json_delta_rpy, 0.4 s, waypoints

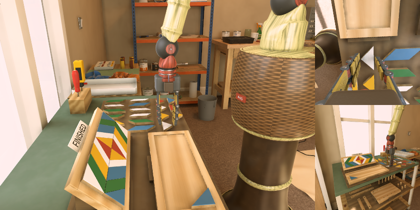R 520 -29 51, -1 0 -100, 97 -25 -1, 43. Base. Camera 837 759 445, -31 -88 -37, -94 34 -1

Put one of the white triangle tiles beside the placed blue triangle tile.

{"arm": {"position": {"x": 1.3, "y": -0.3, "z": -11.9}, "rotation": {"roll": 0.0, "pitch": -0.1, "yaw": 0.0}}, "base": {"forward": 0.1, "left": 0.2, "turn_left": 0.0}}
